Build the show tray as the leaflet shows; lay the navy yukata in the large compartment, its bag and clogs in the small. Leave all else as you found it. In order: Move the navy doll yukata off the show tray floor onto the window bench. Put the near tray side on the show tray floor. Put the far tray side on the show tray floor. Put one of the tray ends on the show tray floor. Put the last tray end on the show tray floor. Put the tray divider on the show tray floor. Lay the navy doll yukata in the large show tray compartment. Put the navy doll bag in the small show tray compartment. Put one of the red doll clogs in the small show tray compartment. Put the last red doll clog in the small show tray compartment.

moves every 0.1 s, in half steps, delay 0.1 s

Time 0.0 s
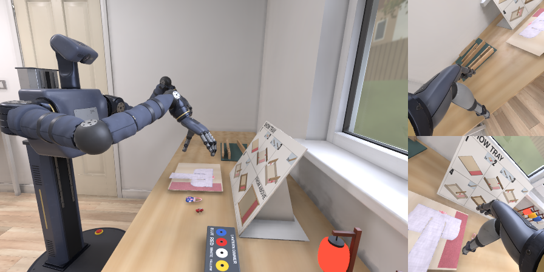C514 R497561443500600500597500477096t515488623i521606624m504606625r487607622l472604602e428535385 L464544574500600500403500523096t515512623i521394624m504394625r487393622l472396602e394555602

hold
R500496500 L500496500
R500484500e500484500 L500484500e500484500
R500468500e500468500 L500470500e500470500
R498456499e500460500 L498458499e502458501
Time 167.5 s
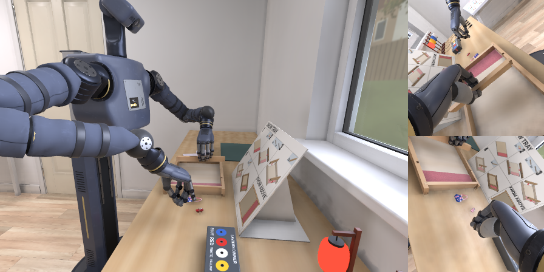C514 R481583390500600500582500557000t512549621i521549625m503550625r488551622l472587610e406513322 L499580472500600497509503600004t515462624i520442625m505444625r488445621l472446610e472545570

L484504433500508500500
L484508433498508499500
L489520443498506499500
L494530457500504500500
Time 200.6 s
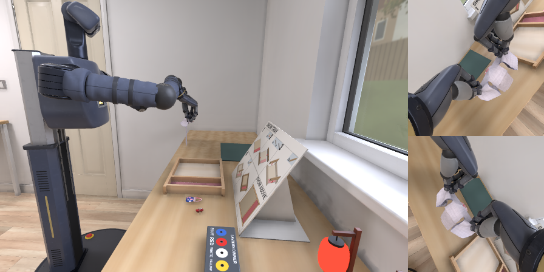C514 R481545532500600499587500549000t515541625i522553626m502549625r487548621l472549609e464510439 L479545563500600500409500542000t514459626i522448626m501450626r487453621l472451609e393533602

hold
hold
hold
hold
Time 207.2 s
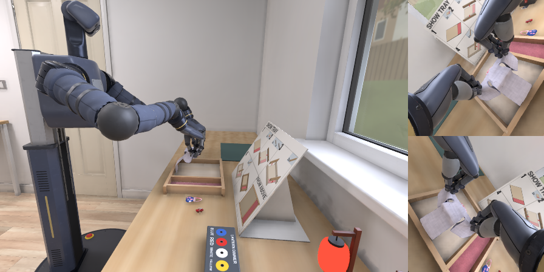C514 R491572464500600500590500543000t515541625i522553626m502549625r487548621l472549609e449522375 L492572495500600500413500548000t514459626i522447626m501450626r487453621l472451609e421549565

R524518498 L524520498
R524520498 L524518498
R524522498 L523518500
R522520497e504500506 L523520502
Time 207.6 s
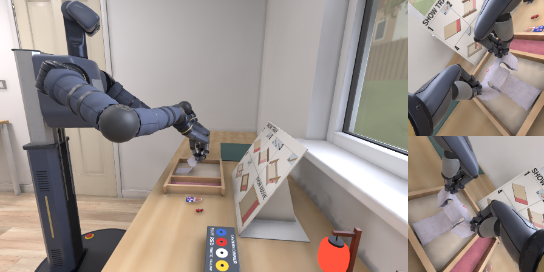C514 R496577464500600500591500543000t515541625i522553626m502549625r487548621l472549609e449523376 L498577495500600500413500549000t514459626i522447626m501450626r487453621l472451609e422549562

R522520499 L523522502
R522520499 L523520502
R522522499 L522520499
R522522499 L522520499
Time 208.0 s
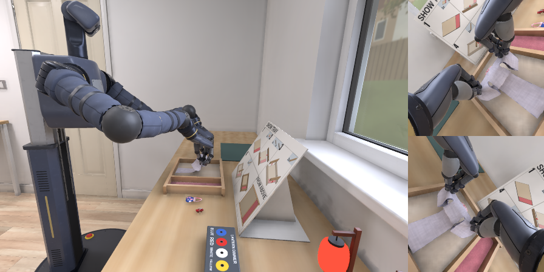C514 R501581464500600500590500543000t515541625i522553626m502549625r487548621l472549609e450524378 L503581495500600500413500549000t514459626i522447626m501450626r487453621l472451609e424549560

R522522499 L522522499
R522522499 L522522499
R520522499 L519522500
R516520497 L517520500
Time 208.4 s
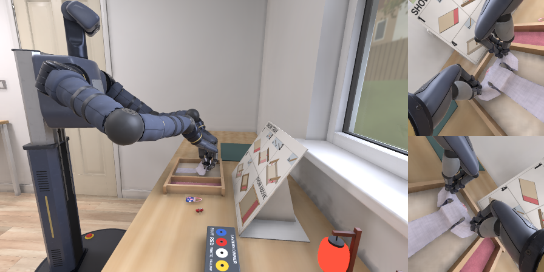C514 R506586464500600500591500543000t515541625i522553626m502549625r487548621l472549609e451526380 L508586494500600500413500548000t514459626i522447626m501450626r487453621l472451609e425549557

R513516498 L513518500
R511512500 L508512501
R506508500 L506508500
L504504501
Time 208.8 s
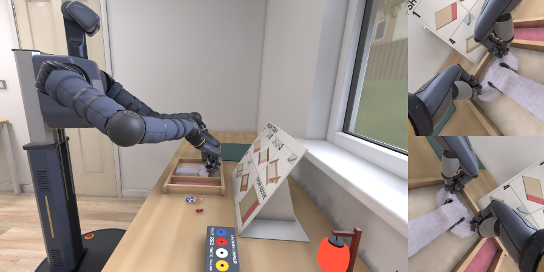C514 R509590464500600500590500543000t515541625i522553626m502549625r487548621l472549609e451528381 L510590494500600500413500548000t514459626i522447626m501450626r487453621l472451609e426549555

hold
hold
R500500500
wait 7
R503502499501500498500 L502504501499502497500
R505506498501498496500 L504506499498504495500
